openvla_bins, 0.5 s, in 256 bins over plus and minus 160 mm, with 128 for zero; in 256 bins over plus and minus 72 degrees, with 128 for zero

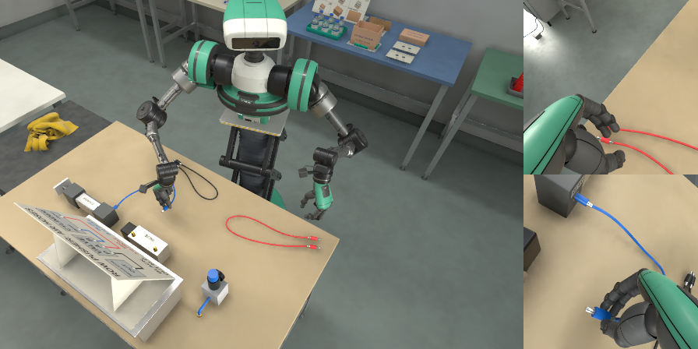R -383 124 1370, 20 82 53, -71 -26 66, 8, tips 13 37 124, 24 59 126, 6 60 125, -10 43 56, -22 41 51. L 159 128 1209, -44 49 75, -48 -84 26, 24, tips 15 -27 125, 24 -66 125, 6 -67 125, -10 -40 66, -21 -39 60. Base. Camera 1184, 4 -67 -74

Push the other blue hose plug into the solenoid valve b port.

88 105 145 128 132 132 0 128 128 128 128 128 128 128 128 128 128 128 128 128 128 128 128 128 128 128 128 128 65 128 128 128 128 128 128 128 128 128 128 128 128 128 128 128 131 153 134
